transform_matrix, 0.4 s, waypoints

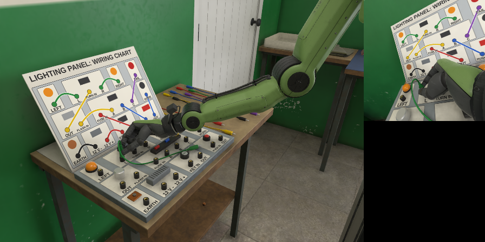R 644 -123 877, 62 56 -55, 68 -73 2, 0, tips 17 37 124, 16 57 126, 7 45 63, -10 43 56. Camera 446 550 1332, 4 -88 -47, -100 -5 1
matrix: 0.390 0.684 0.617 0.644 0.391 -0.730 0.561 -0.123 0.834 0.022 -0.551 0.877; gripper: 0.000; thumb: 0.017 0.037 0.124; index: 0.016 0.057 0.126; middle: 0.007 0.045 0.063; ring: -0.010 0.043 0.056

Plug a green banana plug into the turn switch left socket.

matrix: 0.397 0.685 0.611 0.643 0.392 -0.728 0.562 -0.123 0.830 0.016 -0.558 0.872; thumb: 0.019 0.066 0.111; index: 0.022 0.028 0.111
